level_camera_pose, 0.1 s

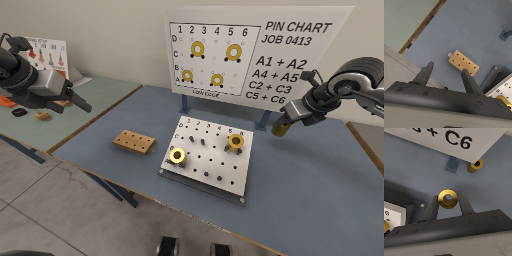R 317 296 330, 0 92 40, 98 -9 20, 43. L -342 215 303, -4 90 44, 100 0 7, 68. Base. Head 6 44. Camera 434, 0 70 72, 100 0 0
R579574333500592540598491520043 L414554326496590544600500507068 B500500500 E500500

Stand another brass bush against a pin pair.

R568567331497590543593487534033 E501499
